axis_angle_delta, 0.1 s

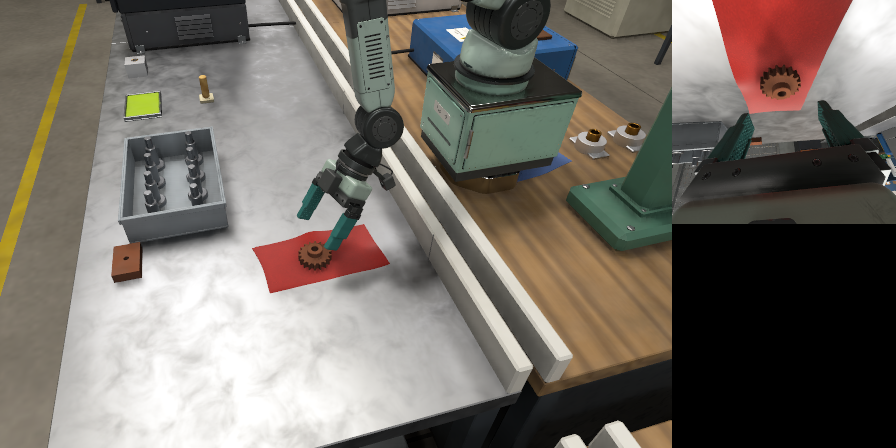R 186 -455 939, 17 -54 -83, 95 30 1, 90. Camera 838 -609 1557, -71 21 -67, 27 96 1

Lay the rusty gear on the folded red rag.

position: -0.7 1.5 4.0
